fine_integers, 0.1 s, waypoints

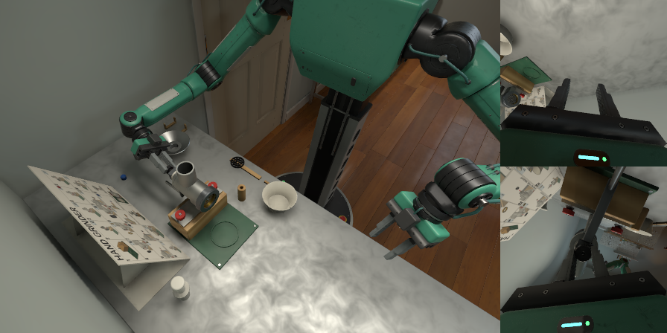R 607 -264 162, 13 97 -23, -87 0 -50, 26. L 482 354 263, 40 -22 -89, 53 85 3, 46. Base. Camera 889 285 864, -50 -39 -77, -63 77 2
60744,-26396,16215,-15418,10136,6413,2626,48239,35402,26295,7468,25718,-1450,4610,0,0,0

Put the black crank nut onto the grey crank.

60679,-26116,16227,-15349,10230,6306,0,48239,35464,26278,7508,25614,-1342,4610,-1,4,2
